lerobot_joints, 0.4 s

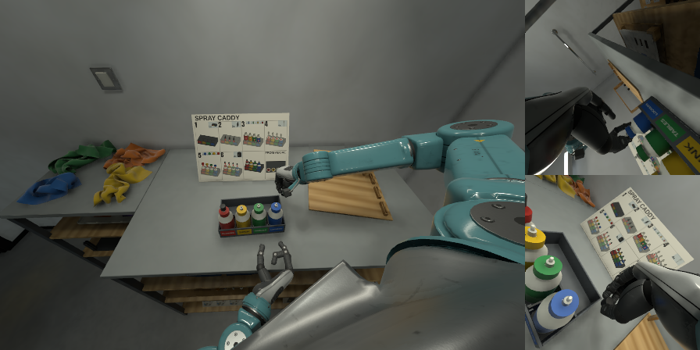R joints 69 76 -92 126 31 -58 75, 422 -329 125, 0 -1 -100, 100 -10 0, 9, tips 15 32 124, 24 56 125, 6 57 125. L joints 28 11 -96 102 -63 -35 -1, 281 -182 112, 91 -40 -9, 40 92 0, 23, tips 15 -20 124, 15 -74 125, 6 -44 74. Torso joints 377. Base. Head -32 45. Camera 115 -44 616, 60 -38 -70, -54 -84 0
{"right_j1.pos": 69.4, "right_j2.pos": 76.0, "right_j3.pos": -92.1, "right_j4.pos": 125.8, "right_j5.pos": 31.4, "right_j6.pos": -57.9, "right_j7.pos": 74.9, "right_grip.pos": 9, "right_thumb_x.pos": 14.6, "right_thumb_y.pos": 32.4, "right_thumb_z.pos": 124.1, "right_index_x.pos": 24.3, "right_index_y.pos": 55.6, "right_index_z.pos": 125.3, "right_middle_x.pos": 5.8, "right_middle_y.pos": 56.6, "right_middle_z.pos": 124.9, "left_j1.pos": 27.6, "left_j2.pos": 10.7, "left_j3.pos": -95.9, "left_j4.pos": 101.7, "left_j5.pos": -62.6, "left_j6.pos": -35.2, "left_j7.pos": -0.7, "left_grip.pos": 24, "left_thumb_x.pos": 14.8, "left_thumb_y.pos": -20.2, "left_thumb_z.pos": 124.2, "left_index_x.pos": 15.0, "left_index_y.pos": -73.6, "left_index_z.pos": 125.1, "left_middle_x.pos": 6.3, "left_middle_y.pos": -43.5, "left_middle_z.pos": 74.0, "t1.pos": 376.5, "forward.pos": 0.0, "left.pos": 0.0, "turn_left.pos": 0.0, "pan.pos": -32.4, "tilt.pos": 44.7}

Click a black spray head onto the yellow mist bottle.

{"right_j1.pos": 73.8, "right_j2.pos": 61.7, "right_j3.pos": -88.7, "right_j4.pos": 131.3, "right_j5.pos": 34.7, "right_j6.pos": -77.0, "right_j7.pos": 82.1, "right_grip.pos": 0, "right_thumb_x.pos": 16.8, "right_thumb_y.pos": 50.4, "right_thumb_z.pos": 118.1, "right_index_x.pos": 22.0, "right_index_y.pos": 46.3, "right_index_z.pos": 121.6, "right_middle_x.pos": 5.4, "right_middle_y.pos": 48.4, "right_middle_z.pos": 121.3, "left_j1.pos": 27.6, "left_j2.pos": 10.7, "left_j3.pos": -95.9, "left_j4.pos": 101.8, "left_j5.pos": -62.6, "left_j6.pos": -35.1, "left_j7.pos": -0.7, "left_grip.pos": 24, "left_thumb_x.pos": 14.6, "left_thumb_y.pos": -20.3, "left_thumb_z.pos": 124.4, "left_index_x.pos": 15.3, "left_index_y.pos": -72.6, "left_index_z.pos": 125.1, "left_middle_x.pos": 6.3, "left_middle_y.pos": -43.6, "left_middle_z.pos": 74.3, "t1.pos": 376.5, "forward.pos": 0.1, "left.pos": 0.0, "turn_left.pos": 0.0, "pan.pos": -32.5, "tilt.pos": 44.6}
